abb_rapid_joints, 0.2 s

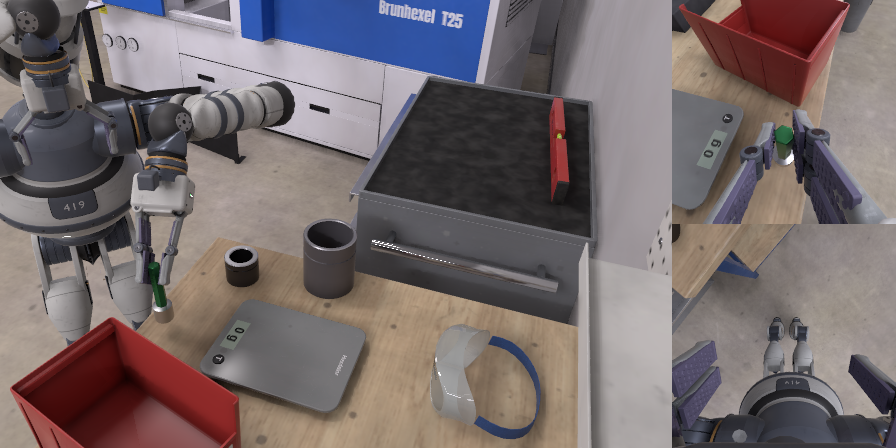R joints 169 5 77 80 -30 -97 71, 280 24 210, 0 0 -100, 0 -100 0, 120. L joints 133 42 89 103 86 64 37, 533 98 125, 62 -34 -71, -48 -88 0, 17. Torso joints 399. Camera 1236 39 698, -72 37 -58, 43 90 3
T_ROB_R: MoveAbsJ [169.4,5.5,77.5,79.7,-30.0,-97.4,71.3], vmax, fine, tool0;
T_ROB_R: g_MoveTo 120.0;
T_ROB_L: MoveAbsJ [133.5,42.4,89.0,102.9,86.0,64.0,37.2], vmax, fine, tool0;
T_ROB_L: g_MoveTo 16.8;
Set_torso [398.9];

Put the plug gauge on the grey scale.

T_ROB_R: MoveAbsJ [169.3,5.5,77.5,79.8,-30.0,-97.4,71.3], vmax, fine, tool0;
T_ROB_L: MoveAbsJ [133.9,42.3,89.3,102.6,86.4,64.3,37.1], vmax, fine, tool0;
T_ROB_L: g_MoveTo 0.5;
